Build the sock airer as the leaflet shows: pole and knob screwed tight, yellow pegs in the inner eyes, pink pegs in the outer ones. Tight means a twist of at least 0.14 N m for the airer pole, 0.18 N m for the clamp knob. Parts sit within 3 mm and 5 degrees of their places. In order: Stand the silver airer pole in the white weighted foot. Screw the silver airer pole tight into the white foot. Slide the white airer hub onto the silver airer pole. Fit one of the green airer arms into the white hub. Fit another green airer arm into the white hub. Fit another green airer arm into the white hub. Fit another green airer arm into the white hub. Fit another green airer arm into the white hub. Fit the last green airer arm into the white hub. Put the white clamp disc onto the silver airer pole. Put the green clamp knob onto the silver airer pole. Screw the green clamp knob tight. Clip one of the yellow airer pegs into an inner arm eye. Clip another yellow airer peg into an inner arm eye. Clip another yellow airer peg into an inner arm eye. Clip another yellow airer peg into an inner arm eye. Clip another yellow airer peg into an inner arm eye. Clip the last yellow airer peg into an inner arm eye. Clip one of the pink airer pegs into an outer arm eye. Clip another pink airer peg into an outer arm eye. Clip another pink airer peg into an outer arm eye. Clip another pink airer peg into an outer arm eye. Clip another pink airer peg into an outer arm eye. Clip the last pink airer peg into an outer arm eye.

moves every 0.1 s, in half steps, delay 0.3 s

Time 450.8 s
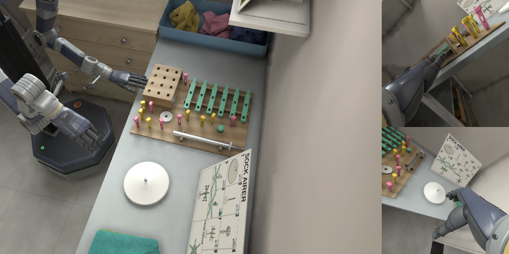C559 R414717371500600500591500458096t515488623i521606624m504606625r487607622l472604602e358733397 L437783468552584486419554521030t555396575i526357597m505347602r483355597l460379588e327755530

L510502497
L510500497
L511500499
L509502500
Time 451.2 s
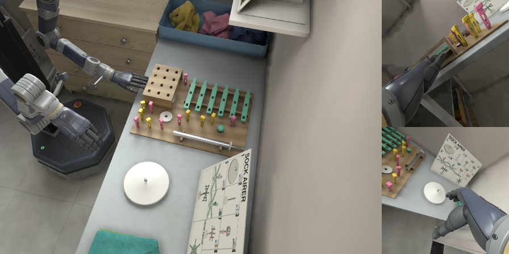C559 R414717371500600500591500458096t515488623i521606624m504606625r487607622l472604602e358733397 L440784468552584486419554521030t555396575i526357597m505347602r483355597l460379588e330756530

L509502500
L510502497
L510502497
L510500497
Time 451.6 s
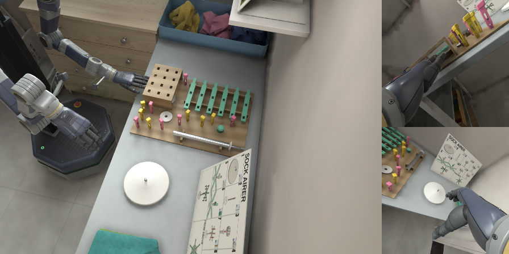C559 R414717371500600500591500458096t515488623i521606624m504606625r487607622l472604602e358733397 L442784467552584486419554521030t555396575i526357597m505347602r483355597l460379588e333757530

L508500498
L508502498
L510502497
L510500497
